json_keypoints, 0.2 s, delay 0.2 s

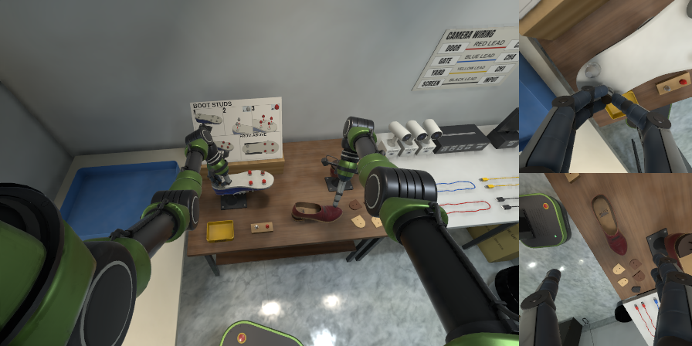R 672 -116 1065, 0 0 -100, 100 0 0, 126, tips 0 -75 146, 12 74 147, -12 74 147. L 628 354 963, 1 8 -100, -19 -98 -8, 4, tips 0 16 144, 12 -5 146, -12 -5 146. Base. Camera 107 22 1817, 58 17 -80, 28 -96 0
{"right": {"points": [672.7, -115.8, 1185.0, 599.3, -115.8, 1065.2, 745.4, -115.9, 1064.7], "thumb": [0.0, -74.8, 145.6], "index": [11.5, 73.6, 146.7], "middle": [-11.5, 73.6, 146.7]}, "left": {"points": [627.3, 344.7, 1082.9, 626.0, 342.3, 962.4, 630.6, 365.9, 964.3], "thumb": [0.0, 15.9, 144.3], "index": [11.5, -5.1, 145.7], "middle": [-11.5, -5.5, 145.6]}, "base": [0.0, 0.0, 0.000]}

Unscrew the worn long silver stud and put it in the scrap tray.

{"right": {"points": [673.2, -115.4, 1184.7, 599.7, -115.6, 1065.0, 745.8, -115.6, 1064.4]}, "left": {"points": [631.0, 351.6, 1082.8, 635.2, 347.6, 962.5, 619.7, 360.1, 963.2], "thumb": [0.0, 3.8, 140.4], "index": [11.5, 1.2, 143.0], "middle": [-11.5, 1.1, 142.8]}, "base": [-0.1, 0.0, 0.000]}
